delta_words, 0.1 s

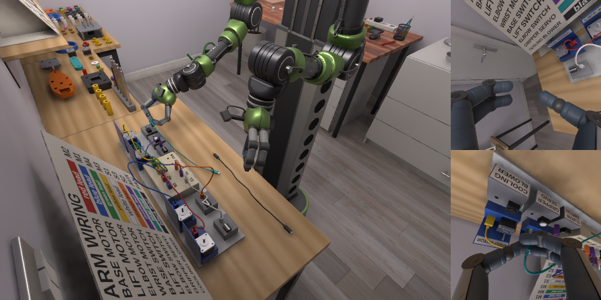R -262 607 763, -41 67 -61, 91 23 -35, 0, tips 0 -6 128, 12 0 128, -12 13 131. L 62 435 384, -14 61 -78, -10 77 63, 37, tips 0 27 129, 12 -26 131, -12 -27 130. Base. Camera 1502, 1 70 72, 100 -2 0

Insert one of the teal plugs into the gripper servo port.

R left 6 down 18 near 7 tipnear 2 cw 1t500511494i500494495m500480485 L right 0 close 1t500500500i500500500m500500500 B500500500
